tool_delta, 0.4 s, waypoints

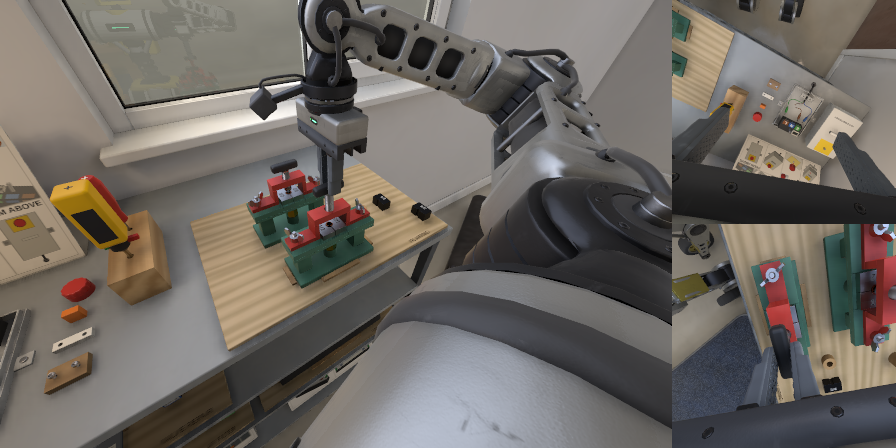R -9 227 334, -1 100 -1, -54 0 84, 15. L -378 -77 44, 0 100 0, -67 0 -74, 110. Base. Head -48 44. Camera 429, 0 69 72, 100 0 0

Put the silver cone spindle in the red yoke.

R499500510500499500485 L500500500 B500500500
